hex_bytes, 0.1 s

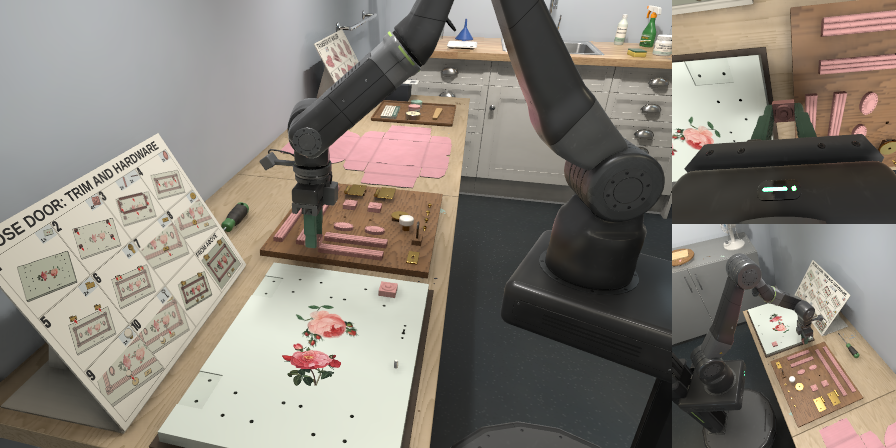R -42 487 885, 0 100 0, 24 0 97, 29. Base. Camera 545, 0 46 89, 100 0 0

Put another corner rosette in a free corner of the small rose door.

8136F7822800800800FFF800800800
